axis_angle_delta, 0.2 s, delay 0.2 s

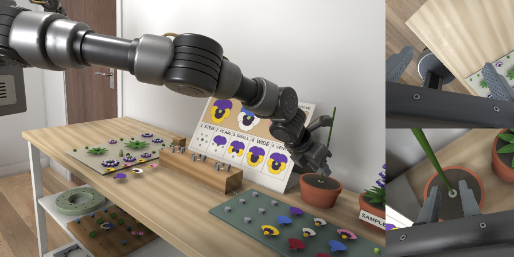R 478 -903 102, 55 -49 -68, -67 -75 0, 30. L 583 214 316, 0 0 -100, 34 -94 0, 110. Base. Camera -349 -842 399, 89 37 -26, 40 -92 6

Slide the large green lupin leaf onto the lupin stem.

right position: -2.1 1.8 1.4; rotation: 0.68 0.25 0.69 0.1
left position: -0.1 0.0 0.0
base: 0.0 0.0 0.0
